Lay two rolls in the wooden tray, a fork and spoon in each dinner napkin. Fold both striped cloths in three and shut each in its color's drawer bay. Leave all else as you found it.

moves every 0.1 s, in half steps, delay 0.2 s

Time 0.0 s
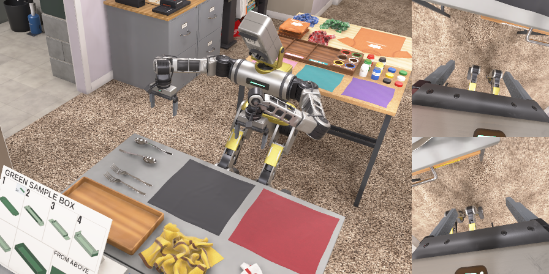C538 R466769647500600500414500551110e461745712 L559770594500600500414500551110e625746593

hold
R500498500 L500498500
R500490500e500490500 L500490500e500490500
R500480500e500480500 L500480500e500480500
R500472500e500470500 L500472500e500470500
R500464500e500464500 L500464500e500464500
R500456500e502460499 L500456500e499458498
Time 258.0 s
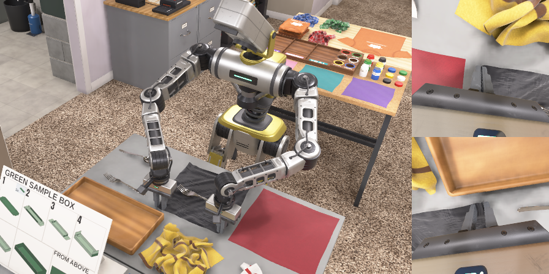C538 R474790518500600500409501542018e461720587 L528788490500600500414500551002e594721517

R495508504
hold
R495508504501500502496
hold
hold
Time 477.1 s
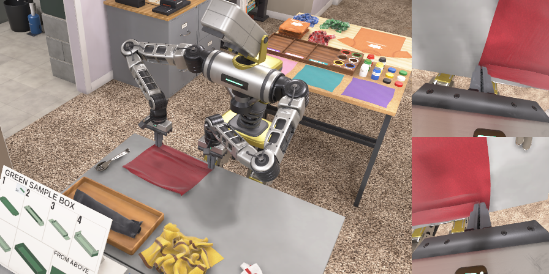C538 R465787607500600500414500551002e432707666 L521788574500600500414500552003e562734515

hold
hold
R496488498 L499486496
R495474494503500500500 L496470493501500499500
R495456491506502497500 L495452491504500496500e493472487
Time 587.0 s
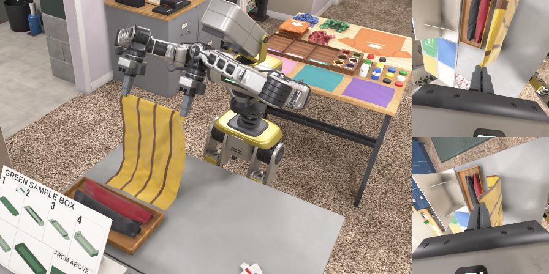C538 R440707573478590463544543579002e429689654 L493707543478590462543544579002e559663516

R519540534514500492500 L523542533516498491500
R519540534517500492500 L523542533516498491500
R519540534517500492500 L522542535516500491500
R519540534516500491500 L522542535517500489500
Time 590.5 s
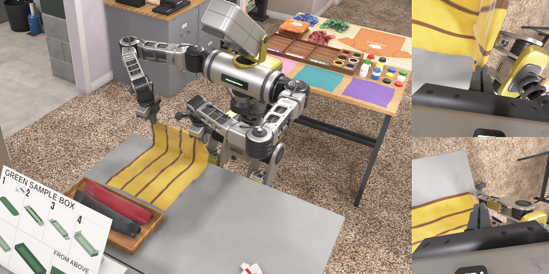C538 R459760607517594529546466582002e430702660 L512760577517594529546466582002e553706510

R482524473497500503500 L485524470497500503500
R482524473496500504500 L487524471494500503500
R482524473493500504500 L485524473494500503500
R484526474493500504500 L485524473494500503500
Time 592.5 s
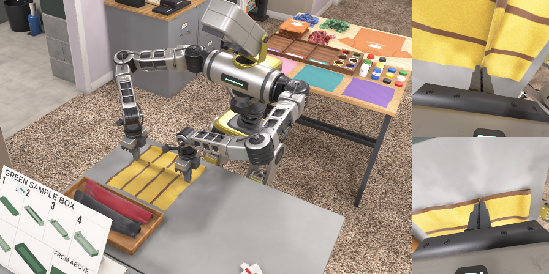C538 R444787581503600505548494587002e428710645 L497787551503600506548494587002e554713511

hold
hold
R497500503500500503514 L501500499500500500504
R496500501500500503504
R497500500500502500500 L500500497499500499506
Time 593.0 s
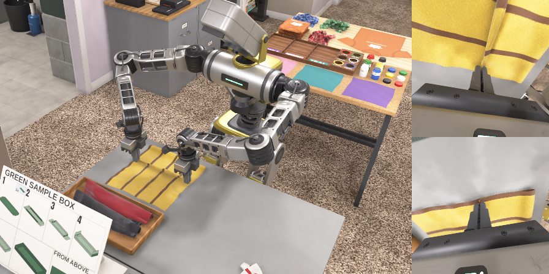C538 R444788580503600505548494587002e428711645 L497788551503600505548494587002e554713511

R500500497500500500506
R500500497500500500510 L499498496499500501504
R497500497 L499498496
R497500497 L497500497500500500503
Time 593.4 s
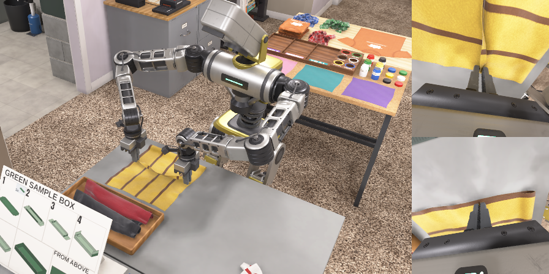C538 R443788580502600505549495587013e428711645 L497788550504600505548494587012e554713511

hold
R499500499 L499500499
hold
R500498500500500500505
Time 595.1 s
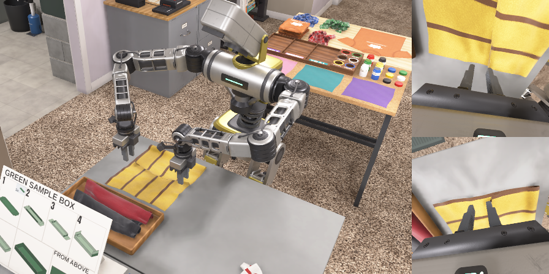C538 R436777570501600503549497587027e427708638 L492777539501600502548498588027e555707509

R461500441497498503500 L461500438e483500511
R461510441499496501505 L462510440499502501505e484508512
R465524445500494500500 L466524444e481516515
R470536454 L472536453499502501497e478522518
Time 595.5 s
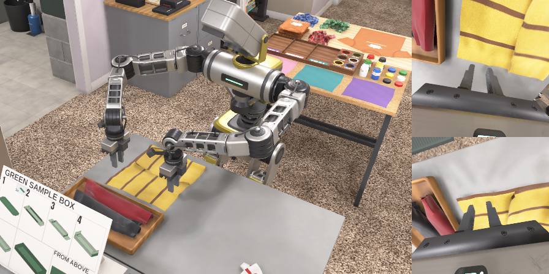C538 R427776556500600500548500588027e428709625 L483776525501600500549500587029e551707511

R482540473499498501497 L482540473e484520515
R493536490 L492536488
R499522499 L499520499
L500506500500500500500
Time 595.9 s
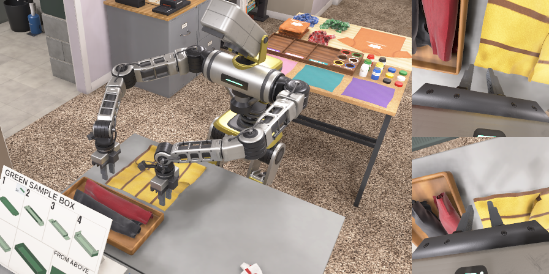C538 R422784548500600500546500589029e431713618 L478784517500600500550500587029e548711515

L500500500
hold
hold
hold
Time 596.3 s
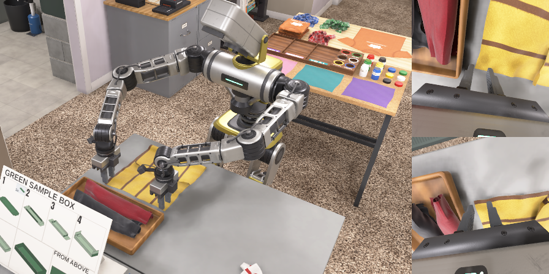C538 R422786548499600500546500589029e431714618 L478785517500600500550500587029e547712515

R500502500 L500504500
R501506499 L499508501
R500512497 L497512503
R500514497 L497514503
R503512497 L499514501
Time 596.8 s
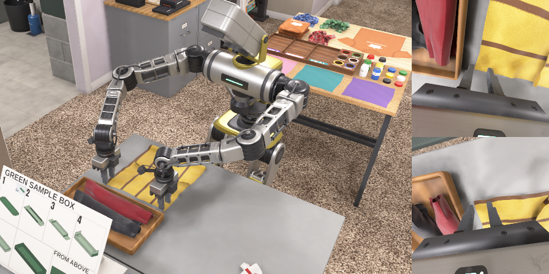C538 R422787548499600500546500589029e431714617 L478787517500600500550500587029e547713515

R501508499 L499510501
R500504500
hold
L500500500
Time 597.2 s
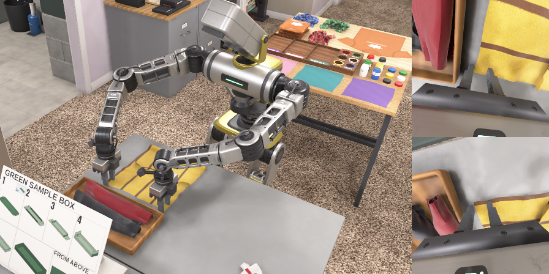C538 R422789547499600500546500589029e431715616 L477789517500600500550500587029e546714516

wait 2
R500502500 L500502500
R500506500 L500506500
R500508500 L500508500
R500508500 L500508500
R500508500
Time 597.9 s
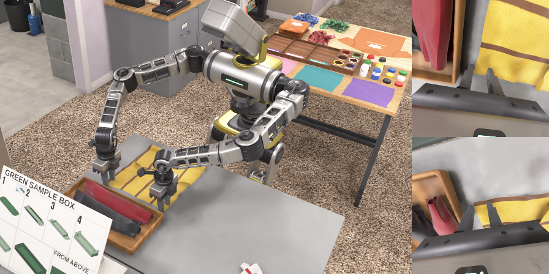C538 R422790547499600500546500589029e431715616 L477790517500600500550500587029e546714516

R500508500500500500494 L500508500500500500494
R501508501500500500496 L501508501
R501508501500500500496 L501508501500500500493
L501508501
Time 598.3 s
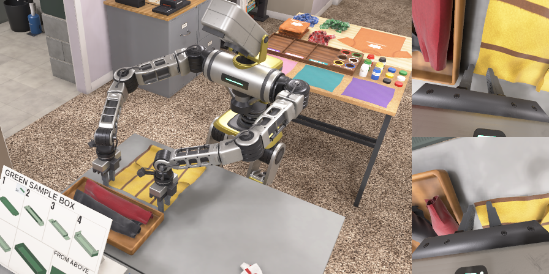C538 R422790547499600500546500589024e432715616 L477790517500600500550500587023e546714516

R501508504501498499490 L501508501500500500497
L501506501
R500508503500500500496 L503508500499500499495
R501508504 L501508501
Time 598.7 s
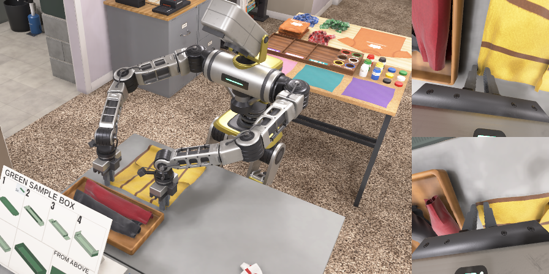C538 R422790548500600500545500589015e431715616 L477790518500600500550500587016e547714516

R501508504500500500497 L501508501499500499497
R501508504 L504506502
R501508504501500499497 L504506502500500500497
L503508503
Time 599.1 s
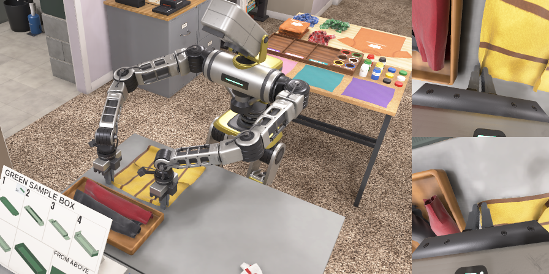C538 R423790548499600500545501589007e431715617 L478790518500600499550501587006e547714516

R501508504
L503508503
R501508504
R501508504 L503508503501500499490
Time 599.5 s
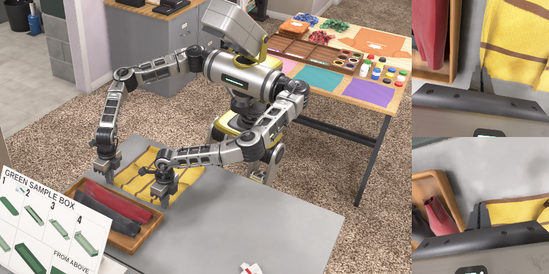C538 R423790548500600500545500589003e431715617 L478790518499600499550501587003e547714516

R501508504
hold
hold
hold
R503498506500502500500 L503496503
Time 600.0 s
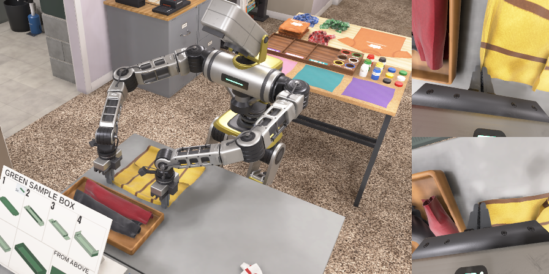C538 R423790549500600500545500589003e431715618 L478790519500600500550501587002e547714516

R503488509500504500500 L504484504501498499500
R504470510500506500500 L505468509
R508456512 L508458512500498500500
R511454514500502500500 L510456513
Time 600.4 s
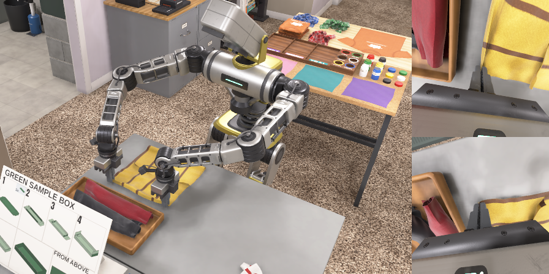C538 R423787550500600500548500588003e430714620 L479786520500600500549500587002e548713514

R511456517 L509458516
R511460520499500501500 L511460520497500500500
R512460522497500503500 L513460523496500501500
R515462524497500503500 L516462526496500501500
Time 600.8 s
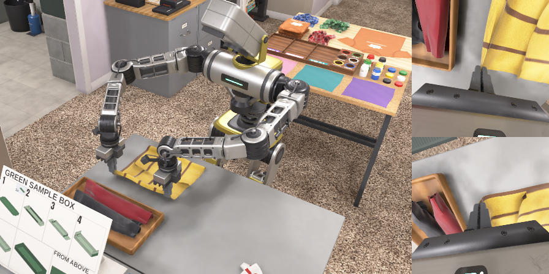C538 R426777554499600499548501587003e428710626 L481777523500600499549501587002e551707512

R516464526 L516466526e513472490
R518468527497500500500 L518468530499500501500
R520470530496500501500 L519470532497500503500
R520474533 L520474533
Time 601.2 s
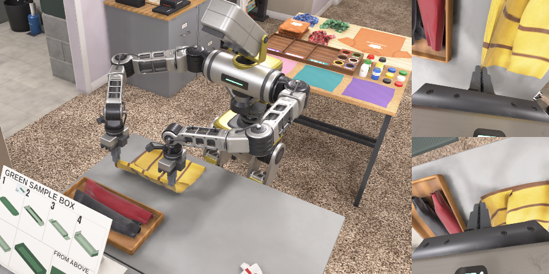C538 R429769560498600497548504587003e427706633 L485769529498600496549504587002e553702509

R522478535499500501500 L522478535497500500500
R523486536499500501500 L522486537497500500500
R526492539499500501500 L523492539499500501500
R524496540 L524494540499500501500
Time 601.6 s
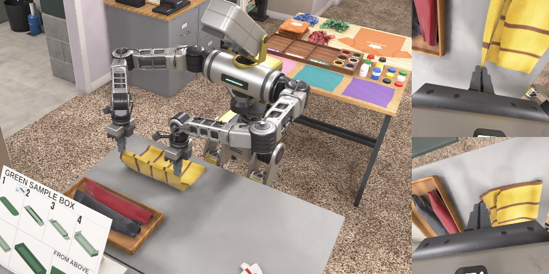C538 R434764567496600494548507587003e427704642 L489764537497600494549507587002e555699508

R524498540497500500500 L524496540
R526498542 L524498540e499490501
R526500542 L526500542500500500500
R524506540 L524506540
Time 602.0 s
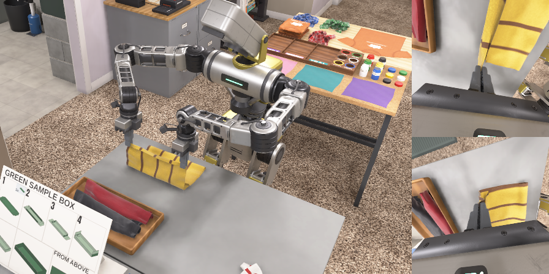C538 R440763576495600493548509587003e428704651 L495763546496600493549508587002e555698508

R524514537 L523512539
R522522535503500500500 L523520536
R520526533504500499500 L520526533501500499500
R519530532 L519530532
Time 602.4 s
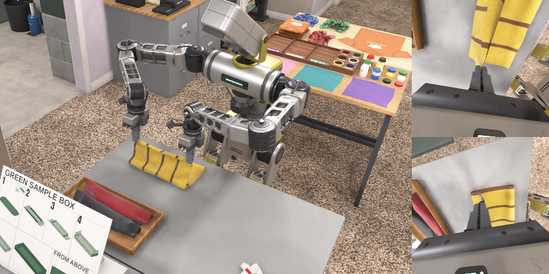C538 R445766585495600493548508587003e429704658 L500765554496600493549508587002e554699509

R519532532501500499500 L519530532501500499500
R519532532503500497500 L520532530503500497500
R518534527503500497500 L518534527504500499500
R516538526503500497500 L516538526504500499500
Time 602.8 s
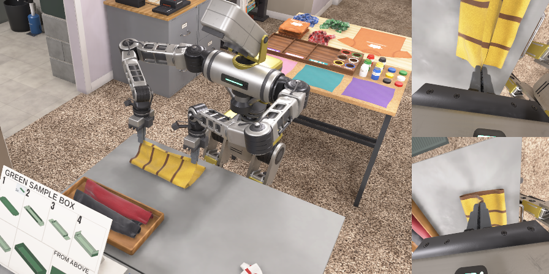C538 R449772592497600495548506587003e431705662 L504772561497600495549506587002e552703511

R515538524503500497500 L515540524504500499500
R512540522506500497500 L512540522506500497500
R511540520506500497500 L512540519504500496500
R508534514 L508534514503500497500
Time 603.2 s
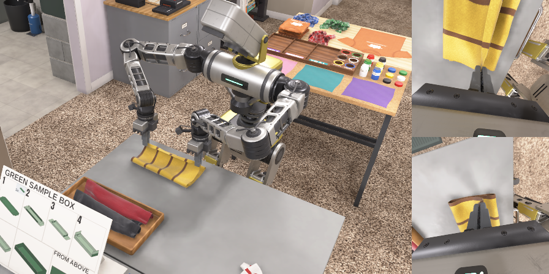C538 R453781597499600498548502588003e432706664 L508781567499600498549502587002e551710512

R505524509501500499500 L507524510
R504512504 L503512503503500500500
hold
L500500500
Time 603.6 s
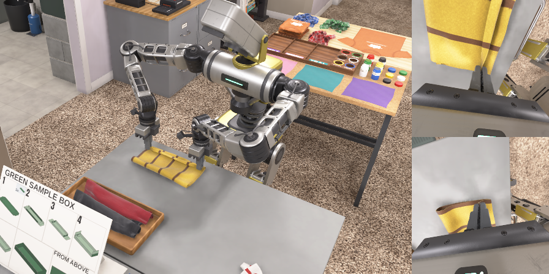C538 R454786599500600500548500588003e432708664 L509786569500600500549500587002e551714513

hold
R500500500500500500504 L500500500499500499514
L500500500499500499504
R499502501500500500506 L501500501500500500495
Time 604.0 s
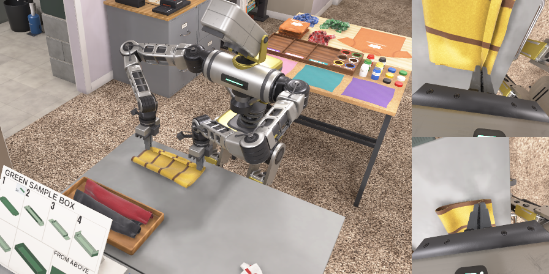C538 R454786599500600500548500588003e432708664 L509786569501600500549499587014e551714513

R500502503
R503500503500500500505 L503500503
R503500503
R501500504503500500503 L501500504500500500504
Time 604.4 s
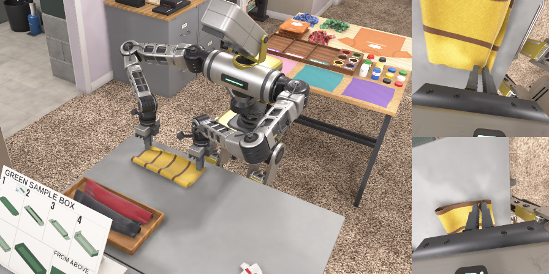C538 R454787600500600500548500588012e432708664 L509786569500600500549500587011e551714513

L501502504
R500500500500500500500
R500500500
hold
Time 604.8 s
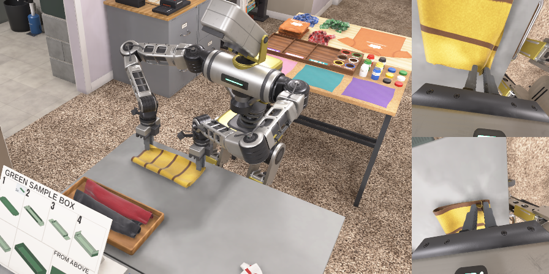C538 R454787600500600501548499588015e432708664 L510786570500600500549500587015e550714513

hold
R500484506500500500504 L503484503500500500505e497482497
R501468507500500500506 L508466503500498500506e499474496
R504454502 L516452493500496500500
R510448490500496500500 L520448478500492500500
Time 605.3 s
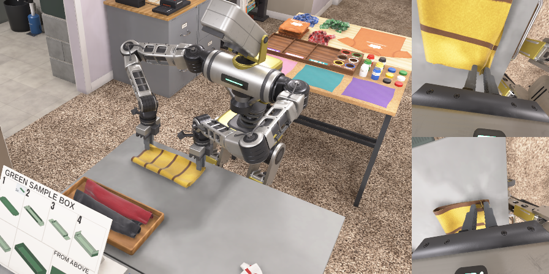C538 R454784601500600501548499588021e432706666 L510784570500600500549500587021e550711513

R516456476500492500500 L525458457500486500500
R519470465500490500504 L526470443500480500504
R522478460500488500500e483502447 L527478433500476500500
R524484455500488500500 L526484431500474500500
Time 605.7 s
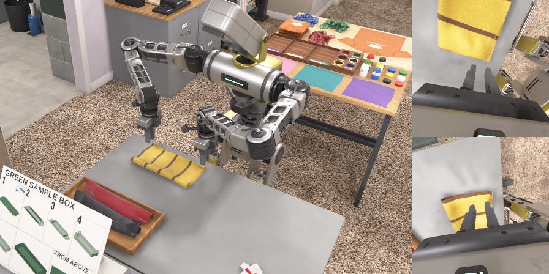C538 R457774598500600500545500589025e431705662 L515774564500600500541500591025e560705506

R525486454500488500500 L529486431499474499500
R524488455500488500503 L529488431499476499503
R523490454500488500500 L526492431500476500500
R523492454500488500500 L525494433500474500500
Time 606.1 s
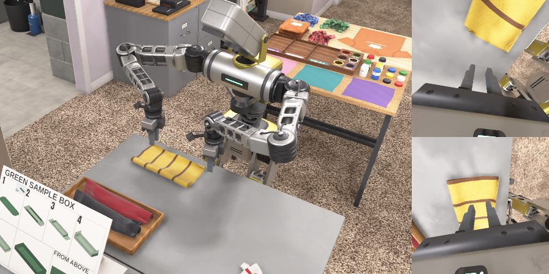C538 R462771588500600500536500593028e428707649 L521770549500600500522500597028e576702501

R523494454500488500500 L525494433499472499500
R524496455500488500500 L526494431499474499500
R524498455500488500500 L526496431500474500500
R524500453500488500500 L523498431500474500500e555492500
